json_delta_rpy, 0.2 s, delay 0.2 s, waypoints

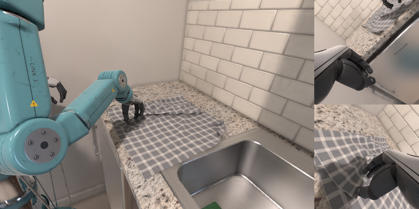R 292 -362 950, 0 1 -100, 96 -28 -1, 35, tips 15 22 124, 21 72 126, 4 71 125. L 308 32 954, 12 -13 -98, -66 73 -18, 10, tips 15 -34 124, 21 -59 125, 4 -60 125. Camera -243 -619 1324, 85 25 -46, 30 -95 5

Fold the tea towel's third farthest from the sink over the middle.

{"right": {"position": {"x": 0.3, "y": 0.0, "z": -4.8}, "rotation": {"roll": -0.1, "pitch": -0.1, "yaw": -2.6}, "grip": 0.37, "thumb": {"thumb_x": 0.0, "thumb_y": 0.1, "thumb_z": 0.0}, "index": {"index_x": 0.3, "index_y": 0.8, "index_z": -0.8}, "middle": {"middle_x": 0.0, "middle_y": -0.1, "middle_z": 0.0}}, "left": {"position": {"x": 0.0, "y": -0.1, "z": -0.9}, "rotation": {"roll": 0.1, "pitch": 0.1, "yaw": 0.7}, "thumb": {"thumb_x": 0.1, "thumb_y": -0.1, "thumb_z": 0.0}, "index": {"index_x": 0.3, "index_y": 0.3, "index_z": -0.1}, "middle": {"middle_x": 0.0, "middle_y": -0.2, "middle_z": 0.1}}}
